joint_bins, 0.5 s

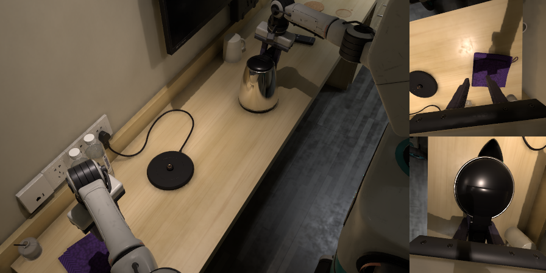R joints 80 42 -76 22 -96 78 -111, 601 -557 850, 14 0 -99, 99 1 14, 36. L joints 83 27 -81 52 -100 83 -159, 648 252 879, 13 -4 -99, 6 100 -3, 49. Torso joints 342. Camera 151 481 1739, 39 -53 -75, -84 -54 -5

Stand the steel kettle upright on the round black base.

133 137 124 145 125 147 137 51 128 129 128 130 128 128 129 98 128
